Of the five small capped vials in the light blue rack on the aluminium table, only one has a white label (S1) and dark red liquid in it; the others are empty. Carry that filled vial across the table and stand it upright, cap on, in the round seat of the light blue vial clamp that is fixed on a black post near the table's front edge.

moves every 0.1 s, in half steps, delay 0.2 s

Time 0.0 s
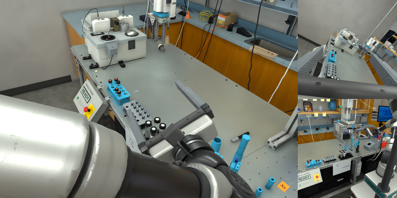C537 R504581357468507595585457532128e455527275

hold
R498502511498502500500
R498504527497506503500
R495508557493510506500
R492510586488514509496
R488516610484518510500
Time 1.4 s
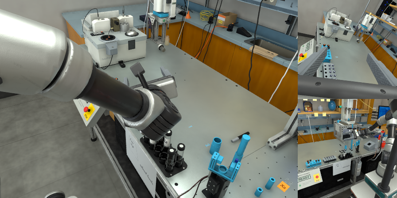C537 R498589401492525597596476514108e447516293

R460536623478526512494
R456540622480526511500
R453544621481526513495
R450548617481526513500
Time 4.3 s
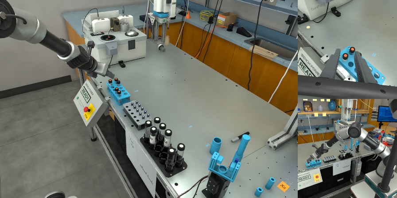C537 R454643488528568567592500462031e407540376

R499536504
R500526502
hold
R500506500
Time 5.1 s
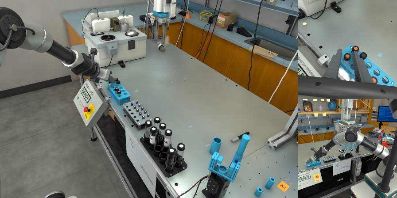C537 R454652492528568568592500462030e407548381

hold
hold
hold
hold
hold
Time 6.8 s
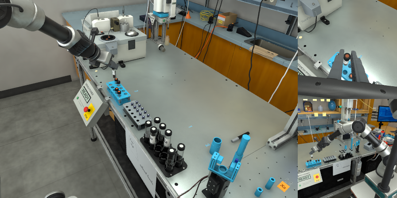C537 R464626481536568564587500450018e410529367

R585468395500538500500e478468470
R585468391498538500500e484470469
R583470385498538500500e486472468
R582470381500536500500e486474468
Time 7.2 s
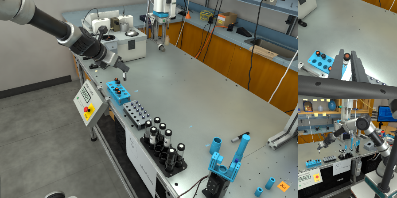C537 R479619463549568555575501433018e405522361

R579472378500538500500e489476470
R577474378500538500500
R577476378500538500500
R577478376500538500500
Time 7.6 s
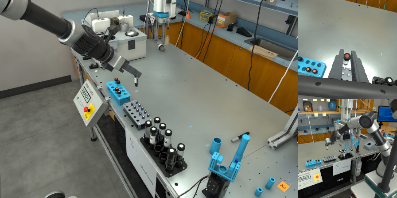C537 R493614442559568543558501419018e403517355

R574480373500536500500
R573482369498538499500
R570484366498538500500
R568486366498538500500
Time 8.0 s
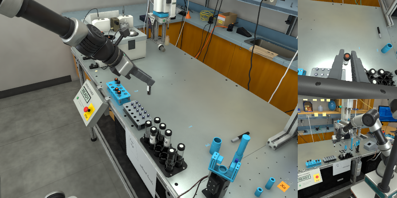C537 R506610421567568529539502408018e403514350

R565486369500538500500e508494490
R563486371500538500500
R562488376500538498500
R562490374500540500500
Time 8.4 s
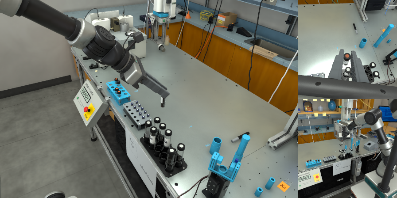C537 R518608398572568513517501402018e405512346

R559492372500540500500
R554494374500538500500
R547496379500534500500
R542498393500530500500
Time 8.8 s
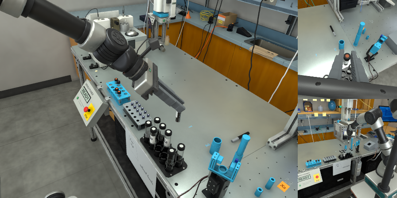C537 R529606376573568497494502400018e409512346

R531498416500524500500
R521500441500518500500
R511500469
hold
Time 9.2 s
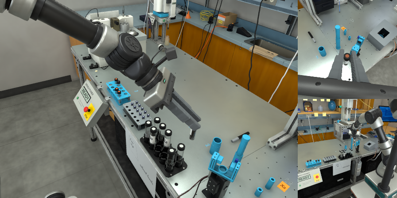C537 R536605357571569483476502403018e414512344

hold
hold
R515498492
R529496485
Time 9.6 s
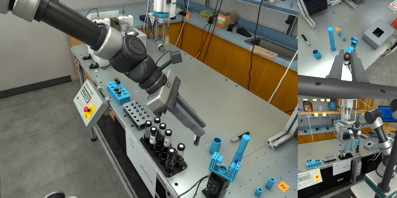C537 R538605353570568480471502404018e415513345

R553496471
R565496464e553508483
R571498460e560508477
R567500461e556510478
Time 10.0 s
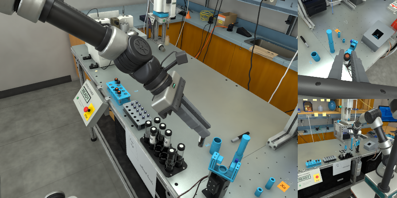C537 R542605351570568480471502404018e418513344

R557504465501500498500e548512484
R547508472e540512486
R530518480e533510490
R518526487
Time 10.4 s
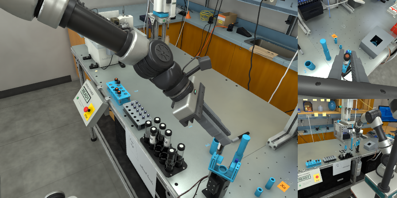C537 R553605344570568480471502404018e428515341

R507534496
R502538500
R500538500
R498536500
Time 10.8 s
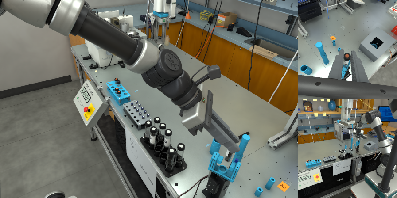C537 R558609342571568480471502404018e432517340

R498530500
R499524502
R499514502
hold
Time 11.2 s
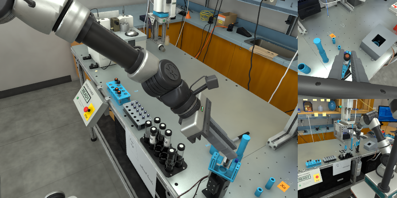C537 R558615342571568480471502404018e434520344

R500502500
hold
hold
hold
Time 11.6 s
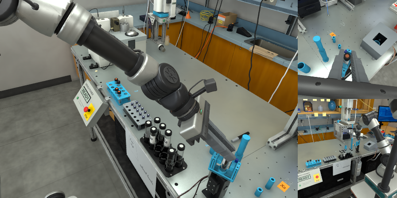C537 R557617342571568480471502404018e434520345

R500502500
R500506502
R499510502
R498512500
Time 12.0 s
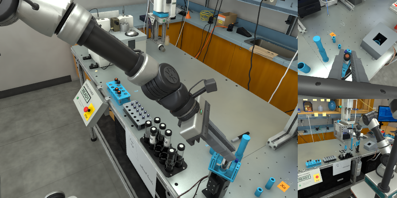C537 R558617342571568480471502404018e434520345

R498514500
R500514500
R500514500
R500514500
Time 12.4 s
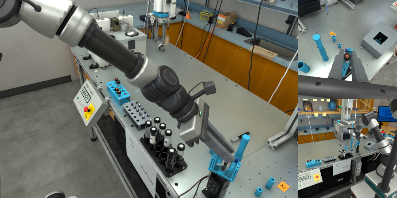C537 R557619342571568480471502404018e434521346

R498510500
hold
hold
R500502500
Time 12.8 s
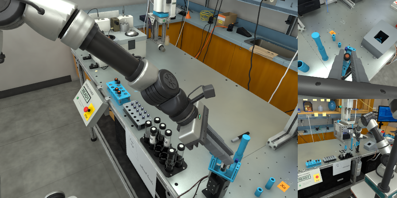C537 R557621342571568480471502404018e435523348

hold
R500502500500500500514
hold
hold
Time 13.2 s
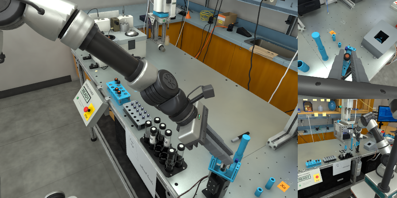C537 R557621342571568480471502404018e435523348

hold
R500498500500500500512
R492484502
R483466506500500500522
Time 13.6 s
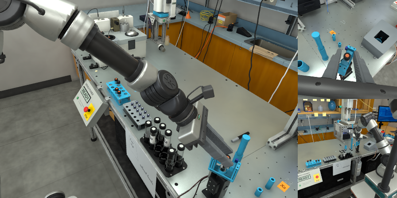C537 R557621342571568480471502404032e435523348

R462442511
R445424518500500500515
R433418520
R430422517
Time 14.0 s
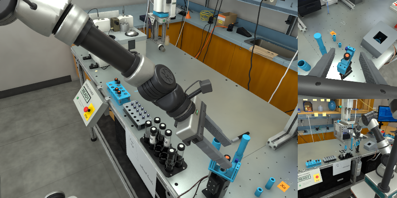C537 R555617343571568480471502404066e431520346

R444440514
R459456510
R477476506
hold
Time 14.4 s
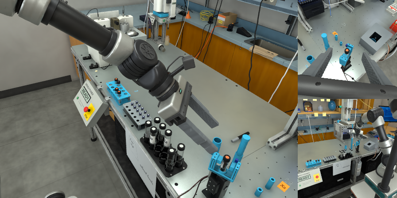C537 R543603346571568481472502404080e420511338

hold
hold
hold
hold
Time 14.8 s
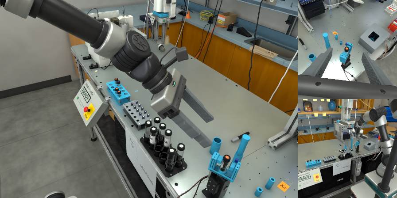C537 R540600347571568480471502404080e417509336

hold
hold
hold
hold
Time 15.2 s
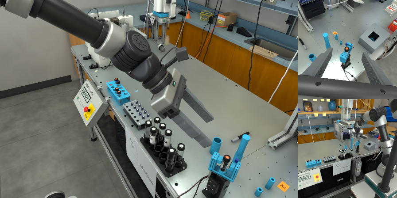C537 R540600347571568480471502404080e417509336

hold
hold
hold
hold
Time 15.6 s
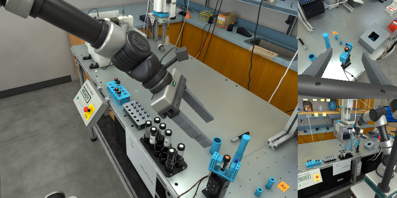C537 R540600347571568480471502404080e417509336

done
